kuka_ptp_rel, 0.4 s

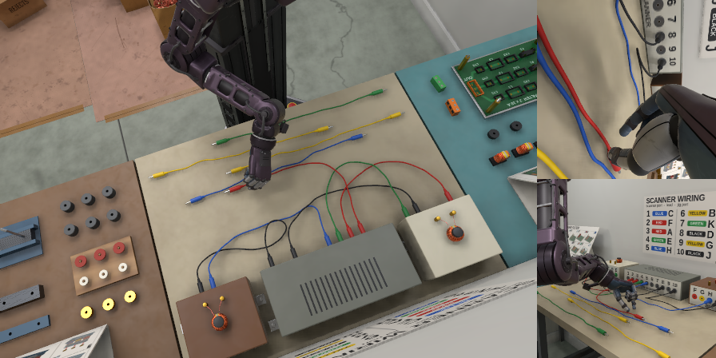R joints -31 14 -4 117 -41 -76 33, 232 -329 26, -28 -55 -79, 89 -46 0, 7, tips 13 25 104, 13 54 105, 5 37 62, -8 34 55, -17 32 50. Torso joints 791. Base. Camera 544 -514 965, -28 23 -93, 72 69 -5

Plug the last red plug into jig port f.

PTP_REL {A1 0.06, A2 -1.43, A3 0.83, A4 -1.56, A5 -0.89, A6 1.97, A7 -0.08}
GRIP(8.0)
